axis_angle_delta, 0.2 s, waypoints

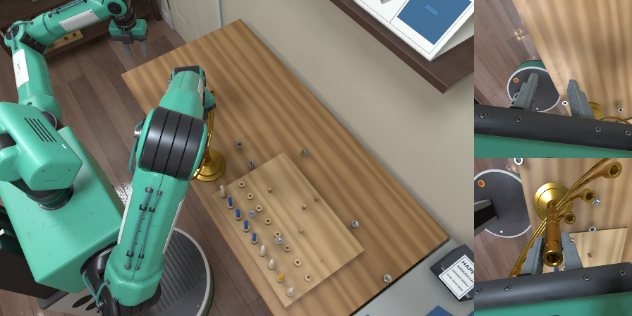R 455 76 266, 0 0 -100, 100 1 0, 25. L 445 451 284, 0 0 -100, 80 -60 0, 44. Base. Camera 226 -487 1146, 26 40 -88, 81 -58 -3

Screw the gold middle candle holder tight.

right position: -0.1 0.1 0.1; rotation: -0.03 0.00 -1.00 25.5; gripper: 1.3
left position: 0.0 0.0 0.0; rotation: -0.04 -1.00 -0.04 0.1
base: 0.0 0.0 0.0
